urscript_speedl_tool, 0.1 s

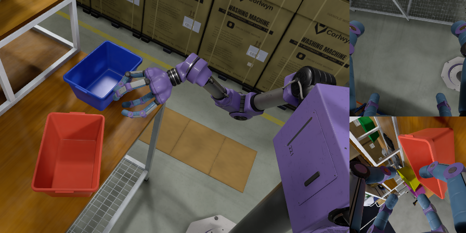R -44 819 677, -85 44 -28, 42 24 -88, 66, tips 0 -43 179, 43 0 179, 0 43 179, -43 0 179. L 248 647 58, -46 87 -16, -46 -8 88, 195, tips 0 110 179, 110 0 179, 0 -110 179, -110 0 179. Camera 1075, 13 79 60, 99 -17 0

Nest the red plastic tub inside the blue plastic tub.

speedl(in_tool([0.036, 0.071, 0.134, -0.58, 0.60, -0.03]), a=5) # right
rq_move(169) # right
set_thumb([0.000, 0.000, 0.000]) # right
set_index([0.000, 0.000, 0.000]) # right
set_middle([0.000, 0.000, 0.000]) # right
set_ring([0.000, 0.000, 0.000]) # right
speedl(in_tool([0.000, 0.000, 0.000, 0.00, 0.00, 0.00]), a=5) # left
rq_move(0) # left
set_thumb([0.000, 0.000, 0.000]) # left
set_index([0.000, 0.000, 0.000]) # left
set_middle([0.000, 0.000, 0.000]) # left
set_ring([0.000, 0.000, 0.000]) # left
